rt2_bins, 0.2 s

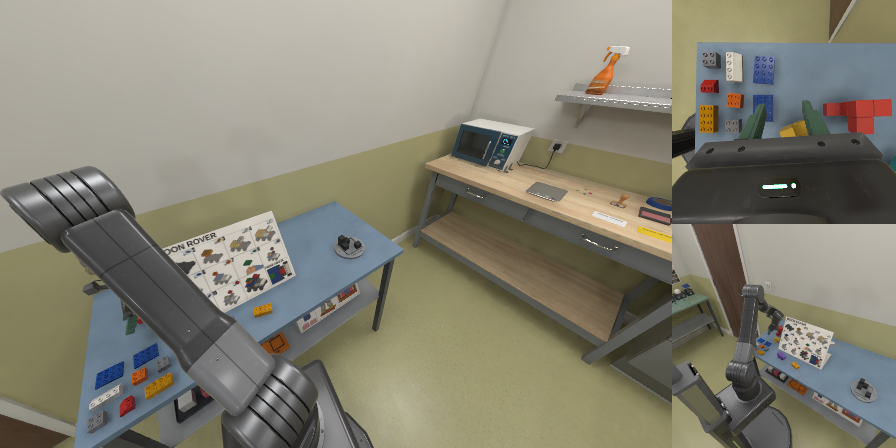R 530 355 115, -13 47 -87, 96 26 0, 52. Base. Camera -91 -39 777, 70 -37 -60, -47 -89 0

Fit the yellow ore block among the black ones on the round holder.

0 130 119 128 105 121 142 135 128 128 128
